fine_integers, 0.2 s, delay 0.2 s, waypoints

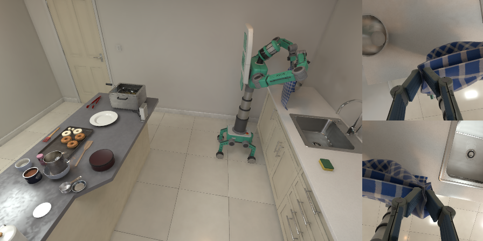R 419 -151 392, 25 0 -97, 0 -100 0, 6. L 419 91 392, 29 0 -96, 0 -100 1, 4. Base. Camera -424 -2171 1107, -15 80 -58, 98 19 1
41871,-15077,39165,31135,-22,4032,601,41865,9121,39216,31018,39,4662,359,0,0,0

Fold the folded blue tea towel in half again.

38681,-15742,33405,31302,-29,2903,565,38673,8325,33579,31197,25,3592,0,11,8,-2
